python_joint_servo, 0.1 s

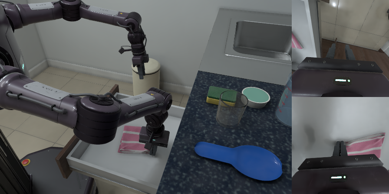R joints 79 45 -106 78 -65 0 70, 505 -283 597, -4 3 -100, -80 60 5, 2. L joints 88 16 -102 50 -70 12 89, 638 115 702, 6 -16 -99, 62 78 -9, 31. Torso joints 554. Camera 250 -787 1348, 32 71 -63, 91 -42 -1
right.servo_j([1.375, 0.784, -1.855, 1.361, -1.143, -0.001, 1.229])
right.gripper.move(0.002)
left.servo_j([1.529, 0.276, -1.785, 0.874, -1.223, 0.203, 1.549])
left.gripper.move(0.031)
torso.move(0.554)

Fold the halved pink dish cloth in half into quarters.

right.servo_j([1.379, 0.790, -1.853, 1.369, -1.148, -0.001, 1.230])
right.gripper.move(0.018)
left.servo_j([1.530, 0.276, -1.785, 0.875, -1.223, 0.203, 1.549])
